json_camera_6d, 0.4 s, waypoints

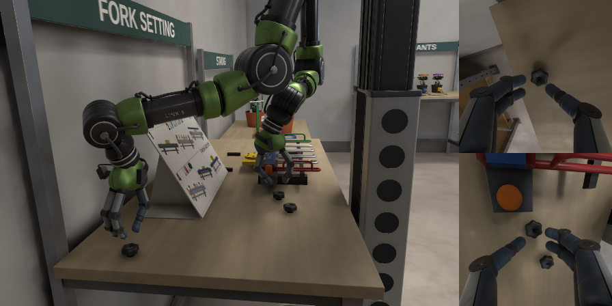R 141 76 1033, 21 95 23, 98 -19 -11, 29, tips 0 -23 145, 12 23 147, -12 23 147. L -219 162 750, -5 99 9, 49 -6 87, 29, tips 0 24 145, 12 -22 146, -12 -22 147. Base. Camera 396, -4 -97 -24
{"right": {"position": [0.141, 0.076, 1.033], "rotation": [0.061, -0.249, 0.967, 0.976, -0.188, -0.111], "gripper": 0.029, "thumb": [0.000, -0.023, 0.145], "index": [0.012, 0.023, 0.147], "middle": [-0.012, 0.023, 0.147]}, "left": {"position": [-0.219, 0.162, 0.750], "rotation": [-0.870, -0.088, 0.485, 0.490, -0.058, 0.870], "gripper": 0.029, "thumb": [0.000, 0.024, 0.145], "index": [0.012, -0.022, 0.146], "middle": [-0.012, -0.022, 0.147]}, "base": [0.000, 0.000, 0.000]}

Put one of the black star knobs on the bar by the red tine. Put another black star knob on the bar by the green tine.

{"right": {"position": [0.143, 0.099, 1.039], "rotation": [0.061, -0.249, 0.967, 0.976, -0.188, -0.111], "gripper": 0.049, "thumb": [0.000, -0.033, 0.146], "index": [0.012, 0.033, 0.147], "middle": [-0.012, 0.033, 0.147]}, "left": {"position": [-0.217, 0.183, 0.757], "rotation": [-0.870, -0.089, 0.485, 0.490, -0.058, 0.870], "gripper": 0.049, "thumb": [0.000, 0.034, 0.145], "index": [0.012, -0.032, 0.146], "middle": [-0.012, -0.032, 0.147]}, "base": [0.000, 0.000, 0.000]}
